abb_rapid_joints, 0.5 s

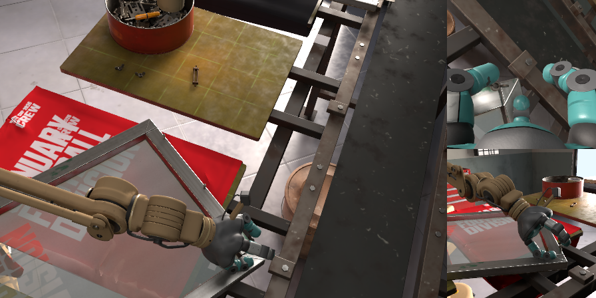R joints 35 68 105 17 37 68, 815 -511 66, 75 -32 -58, -38 -93 2, 52, tips 0 -40 120, 34 20 120, -26 15 118. Torso joints 113. Camera 542 -850 1001, 27 52 -81, 92 -39 6
MoveAbsJ [35.4,68.5,104.9,16.9,37.1,67.9], vmax, fine, tool0;
g_MoveTo 51.9;
Set_thumb [0.0,-40.1,119.8];
Set_index [34.0,19.7,119.7];
Set_middle [-25.6,14.8,118.4];
Set_torso [113.3];

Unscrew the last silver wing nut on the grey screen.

MoveAbsJ [36.6,69.7,104.3,24.9,39.2,58.2], vmax, fine, tool0;
g_MoveTo 62.3;
Set_thumb [0.0,-39.5,120.0];
Set_index [34.1,19.4,119.8];
Set_middle [-39.8,22.9,122.6];
